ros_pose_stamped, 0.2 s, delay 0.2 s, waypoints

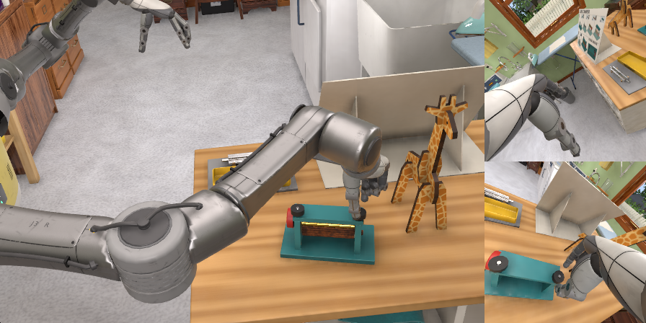R 816 -169 129, 0 0 -100, 65 76 0, 24, tips 14 23 134, 17 79 135, 7 47 80, -11 43 71. L 490 464 266, 0 0 -100, -100 0 0, 104, tips 9 10 133, 25 -112 135, 6 -113 135, -11 -113 131. Camera 510 -903 758, 10 83 -55, 98 -17 -8
right_pose: {position: {x: 0.8164, y: -0.1694, z: 0.1286}, orientation: {x: -0.344, y: -0.939, z: 0.000, w: 0.001}}
right_gripper: {position: 0.0236}
right_thumb: {thumb_x: 0.0140, thumb_y: 0.0229, thumb_z: 0.1338}
right_index: {index_x: 0.0166, index_y: 0.0788, index_z: 0.1354}
right_middle: {middle_x: 0.0066, middle_y: 0.0467, middle_z: 0.0805}
right_ring: {ring_x: -0.0108, ring_y: 0.0435, ring_z: 0.0713}
left_pose: {position: {x: 0.4902, y: 0.4639, z: 0.2659}, orientation: {x: 0.707, y: -0.707, z: 0.000, w: 0.002}}
left_gripper: {position: 0.1037}
left_thumb: {thumb_x: 0.0088, thumb_y: 0.0099, thumb_z: 0.1331}
left_index: {index_x: 0.0249, index_y: -0.1125, index_z: 0.1348}
left_middle: {middle_x: 0.0065, middle_y: -0.1126, middle_z: 0.1353}
left_ring: {ring_x: -0.0114, ring_y: -0.1133, ring_z: 0.1313}

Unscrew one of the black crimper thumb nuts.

right_pose: {position: {x: 0.8148, y: -0.1671, z: 0.1126}, orientation: {x: -0.346, y: -0.938, z: 0.000, w: 0.003}}
right_gripper: {position: 0.0083}
right_thumb: {thumb_x: 0.0147, thumb_y: 0.0303, thumb_z: 0.1331}
right_index: {index_x: 0.0169, index_y: 0.0711, index_z: 0.1341}
right_middle: {middle_x: 0.0066, middle_y: 0.0468, middle_z: 0.0785}
right_ring: {ring_x: -0.0108, ring_y: 0.0443, ring_z: 0.0713}
left_pose: {position: {x: 0.4902, y: 0.4638, z: 0.2666}, orientation: {x: 0.707, y: -0.707, z: 0.000, w: 0.001}}
